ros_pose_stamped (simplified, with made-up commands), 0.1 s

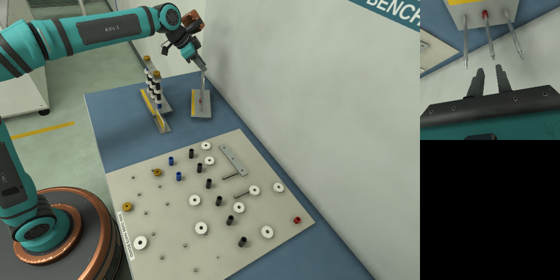R 844 -50 215, 54 -32 -78, 51 86 0, 25. Base. Camera 304 -654 701, 48 45 -75, 76 -64 10
pose: {position: {x: 0.8438, y: -0.0495, z: 0.2148}, orientation: {x: 0.252, y: 0.909, z: -0.088, w: 0.319}}
gripper: {position: 0.0247}
base: {forward: 0.0000, left: 0.0000, turn_left: 0.000}

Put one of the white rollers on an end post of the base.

pose: {position: {x: 0.8156, y: -0.0914, z: 0.2311}, orientation: {x: 0.263, y: 0.905, z: -0.094, w: 0.320}}
gripper: {position: 0.0277}
base: {forward: -0.0001, left: -0.0002, turn_left: 0.000}
